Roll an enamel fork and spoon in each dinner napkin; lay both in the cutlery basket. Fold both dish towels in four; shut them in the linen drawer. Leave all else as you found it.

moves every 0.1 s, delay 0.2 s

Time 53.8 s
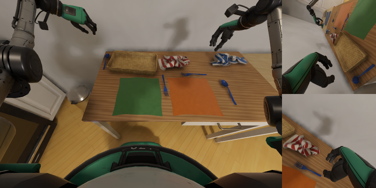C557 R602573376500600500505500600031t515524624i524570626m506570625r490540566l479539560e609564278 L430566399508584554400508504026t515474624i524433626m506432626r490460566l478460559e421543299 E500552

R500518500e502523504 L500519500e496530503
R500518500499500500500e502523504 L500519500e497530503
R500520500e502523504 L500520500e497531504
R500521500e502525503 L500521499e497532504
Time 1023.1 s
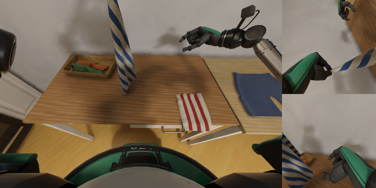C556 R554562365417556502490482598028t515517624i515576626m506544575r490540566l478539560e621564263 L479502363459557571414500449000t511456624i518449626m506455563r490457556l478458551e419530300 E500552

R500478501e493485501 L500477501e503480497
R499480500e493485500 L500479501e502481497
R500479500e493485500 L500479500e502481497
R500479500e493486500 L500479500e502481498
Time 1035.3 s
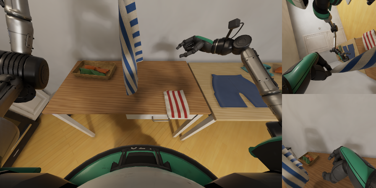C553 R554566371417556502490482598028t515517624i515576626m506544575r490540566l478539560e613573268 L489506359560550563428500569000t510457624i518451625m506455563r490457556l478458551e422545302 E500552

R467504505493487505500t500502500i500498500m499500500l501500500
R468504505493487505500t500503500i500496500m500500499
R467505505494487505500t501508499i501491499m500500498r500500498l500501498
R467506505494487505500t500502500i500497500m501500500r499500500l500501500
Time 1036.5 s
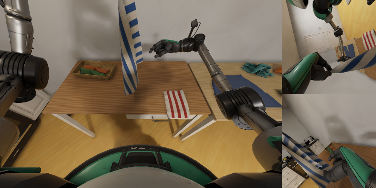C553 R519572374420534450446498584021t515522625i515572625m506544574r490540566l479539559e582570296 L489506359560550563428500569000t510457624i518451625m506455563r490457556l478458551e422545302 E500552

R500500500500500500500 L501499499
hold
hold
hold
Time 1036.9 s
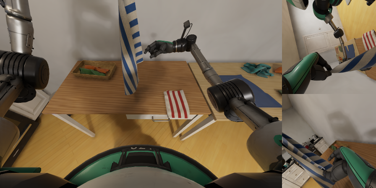C553 R514572374423530444441500581021t515522625i515572625m506544574r490540566l479539559e576567299 L489507359560550562428500570000t510457624i518451625m506455563r490457556l478458551e423545302 E500552

hold
hold
hold
hold
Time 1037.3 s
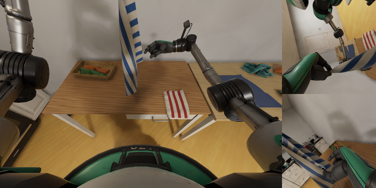C553 R514572374423530444441500581021t515522625i515572625m506544574r490540566l479539559e576567299 L489507359560550562428500570000t510457624i518451625m506455563r490457556l478458551e423544302 E500552

hold
hold
hold
hold
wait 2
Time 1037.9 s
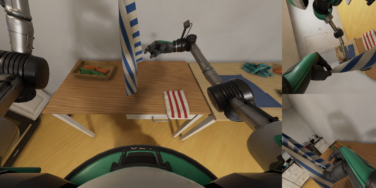C553 R514572374423530444441500581021t515522625i515572625m506544574r490540566l479539559e576567299 L489506359560550562428500570000t510457624i518451625m506455563r490457556l478458551e422544302 E500552

hold
hold
hold
hold
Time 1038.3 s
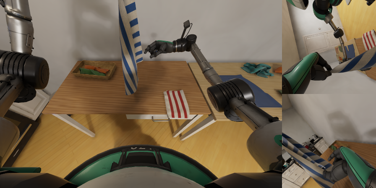C553 R514572374423530444441500581021t515522625i515572625m506544574r490540566l479539559e576567300 L489506359560550562428500570000t510457624i518451625m506455563r490457556l478458551e422544302 E500552

hold
hold
hold
hold
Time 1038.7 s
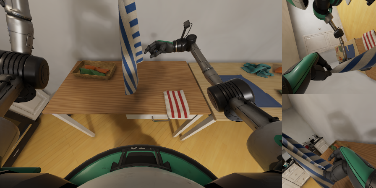C553 R514572374423530444441500581021t515522625i515572625m506544574r490540566l479539559e576567299 L489506359560550562428500570000t510457624i518451625m506455563r490457556l478458551e422544302 E500552

hold
hold
hold
hold
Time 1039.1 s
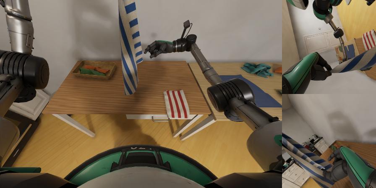C553 R514572374423530444441500581021t515522625i515572625m506544574r490540566l479539559e576567300 L489506359560550562428500570000t510457624i518451625m506455563r490457556l478458551e422544302 E500552

R495501497500501500500
R490503495500503501500
R489505493499504501500
R489505493499504501500
R489504493499503501500
R488504493499503502500
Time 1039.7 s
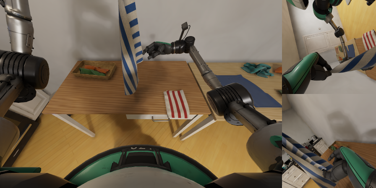C553 R511574373421530446443500582021t515522625i515572625m506544574r490540566l479539559e577571297 L489506359560550562428500570000t510457624i518451625m506455563r490457556l478458551e422544302 E500552

R488504493499503502500
R489504493499504501500
R489504493500504501500e505509491
R490505493500503501500
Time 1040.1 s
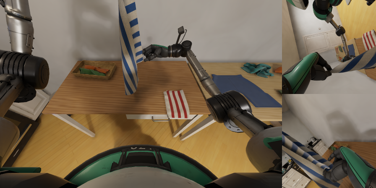C553 R506575370418527449447500585021t515522625i515572625m506544574r490540566l479539559e578576293 L489506359560550562428500570000t510457624i518451625m506455563r490457556l478458551e422544302 E500552

R493503496500502501500
hold
hold
hold
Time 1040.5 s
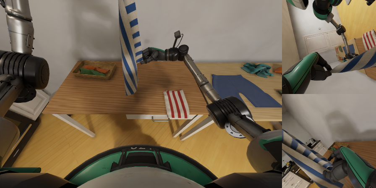C553 R502577368416526453451500587021t515522625i515572625m506544574r490540566l479539559e579579290 L489507359560550562428500570000t510457624i518451625m506455563r490457556l478458551e422545302 E500552

hold
hold
R501499499
hold
R501500499
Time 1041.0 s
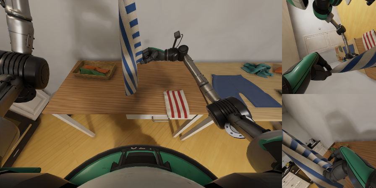C553 R502577368416526453451500587021t515522625i515572625m506544574r490540566l479539559e579579290 L489507359560550562428500570000t510457624i518451625m506455563r490457556l478458551e422545302 E500552

R500500499
hold
Rt500505500i500497500
Rt500507500i500495500
Rt500507500i500495500
Rt500506500i500495500
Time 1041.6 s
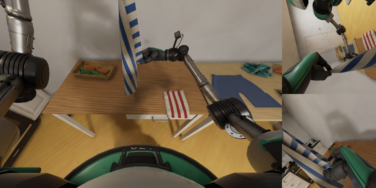C553 R502577368416526453451500587018t515524625i515571625m506544574r490540566l479539559e580580290 L489507359560550562428500570000t510457624i518451625m506455563r490457556l478458551e422545302 E500552

Rt500505500i500495500
Rt500504500i500495500
Rt500505500i500495500
Rt500505500i501495500
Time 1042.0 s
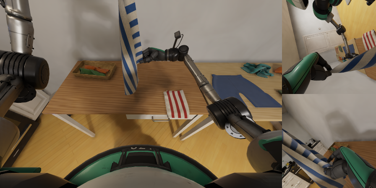C553 R502577368416526453451500587008t515531625i515565626m506544574r490540566l479539559e580580290 L489507359560550562428500570000t510457624i518451625m506455563r490457556l478458551e422545302 E500552

Rt500505500i501494500
Rt500505500i501494500
Rt500505500i501494500
Rt500505500i501494500
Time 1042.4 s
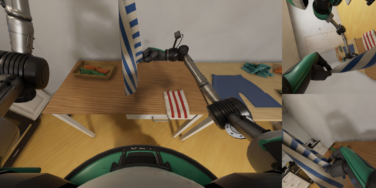C553 R502577368416526453451500587000t515537625i516559626m506544574r490540566l479539559e580580290 L489507359560550562428500570000t510457624i518451625m506455563r490457556l478458551e422545302 E500552

Rt500505500i501494500
Rt500507499i501493498
Rt500508499i501492498
Rt500510496i501490497m500500499r500500499
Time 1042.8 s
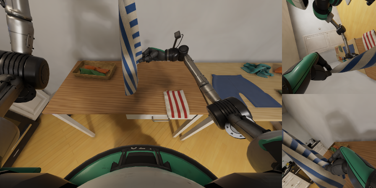C553 R502577368416526453451500587000t515539626i517554626m506544574r490540566l479539559e580580290 L489507359560550562428500570000t510457624i518451625m506455563r490457556l478458551e422545302 E500552

Rt501517493i502484494m500500497r500500497l500500497
Rt502524491i504477490
Rm500500497r500500497l501500497
Ri504479491m500500497r500500497l501501498
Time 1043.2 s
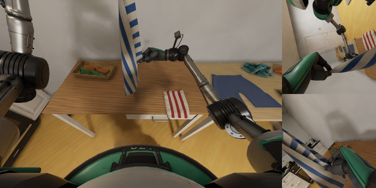C553 R502577368416526453451500587000t515538626i516552626m506544572r490540565l479540558e580580290 L489507359560550562428500570000t510457624i518451625m506455563r490457556l478458551e422545302 E500552

Rm500500497l501501498
Rm500500497r500500497l500500498
Rm500500497r500500497l500500498
Rm500500497l500500498
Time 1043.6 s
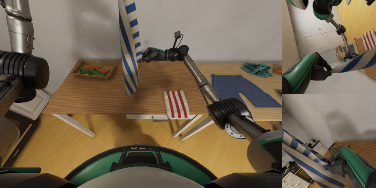C553 R502577368416526453451500587000t515540626i516553626m506544569r491540561l479540555e580580290 L489507359560550562428500570000t510457624i518451625m506455563r490457556l478458551e422545302 E500552

Rm500500497r499501497l500501498
Rm500500497l500501498
Rm500501498
Rm500501498r500501499l500501499
